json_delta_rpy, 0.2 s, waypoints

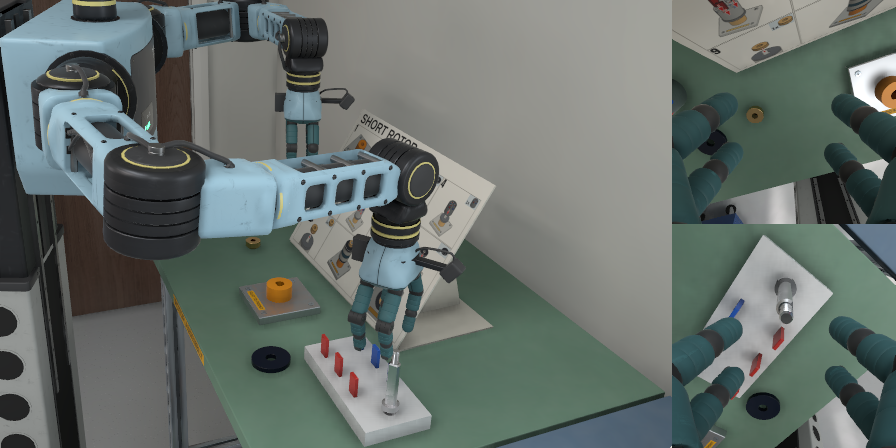R 461 -324 146, 0 0 -100, -53 -85 0, 52, tips 19 -33 131, 19 36 132, -19 36 132, -19 -36 132. L 366 150 203, 0 -1 -100, 0 -100 1, 57, tips 19 37 131, 19 -36 131, -19 -36 131, -19 36 131. Base. Camera 307 -1137 677, 9 90 -42, 100 -8 5

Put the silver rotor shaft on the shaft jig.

{"right": {"position": {"x": 0.1, "y": 0.4, "z": 0.3}, "grip": 0.36, "thumb": {"thumb_x": 0.0, "thumb_y": 5.0, "thumb_z": 0.0}, "index": {"index_x": 0.0, "index_y": -5.0, "index_z": 0.0}, "middle": {"middle_x": 0.0, "middle_y": -10.0, "middle_z": 0.0}, "ring": {"ring_x": 0.0, "ring_y": 6.0, "ring_z": 0.0}}, "left": {"position": {"x": -16.9, "y": 59.4, "z": -36.4}, "rotation": {"roll": 0.5, "pitch": 0.3, "yaw": 0.0}, "grip": 0.47, "thumb": {"thumb_x": 0.0, "thumb_y": 2.0, "thumb_z": 0.0}, "index": {"index_x": 0.0, "index_y": -3.0, "index_z": 0.0}, "middle": {"middle_x": 0.0, "middle_y": -3.0, "middle_z": 0.0}, "ring": {"ring_x": 0.0, "ring_y": 3.0, "ring_z": 0.0}}}
